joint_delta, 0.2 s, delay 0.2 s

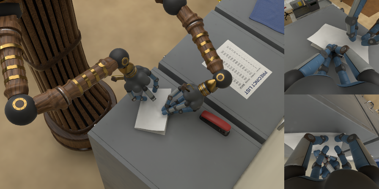R joints 39 87 -98 122 57 -69 16, 666 -15 30, 42 24 -88, 20 92 34, 36, tips 0 -29 179, 28 -1 179, 0 27 179, -27 0 179. L joints 17 75 -83 44 -48 88 -148, 781 -28 29, -41 -73 -54, -85 8 53, 1, tips 0 11 181, 10 1 183, -2 -10 183, -12 0 184. Torso joints 700. Camera 1063 -601 1362, -28 37 -89, 76 65 4

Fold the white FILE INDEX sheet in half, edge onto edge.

R496490491496486501503499t500501500i499500500m500500500r500500500 L498500501495501502498499t500485492i476499488m503524488r527500487
